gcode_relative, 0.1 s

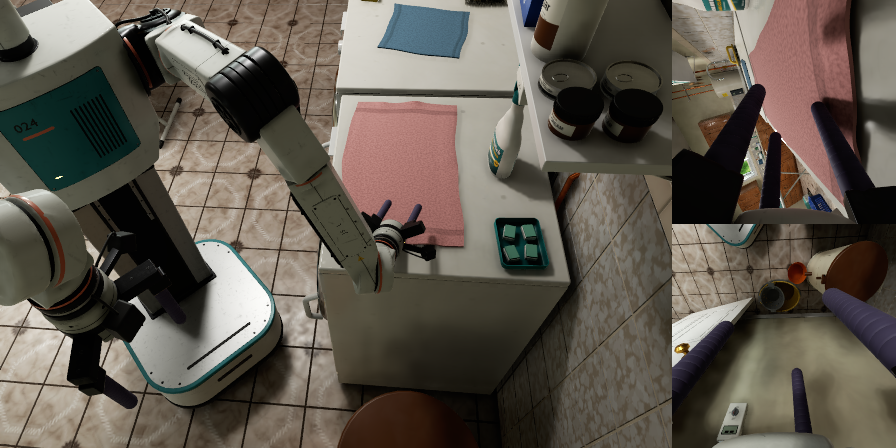R 591 -97 1212, 0 0 -100, 0 100 0, 116. L 511 482 900, -44 79 -42, 31 -30 -90, 64. Camera 951 -16 1789, -48 33 -81, 64 77 -5

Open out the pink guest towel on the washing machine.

T2 G91 G1 X2.0 Y-2.2 Z-0.2 A0.0 B0.0 C0.0 S64.0
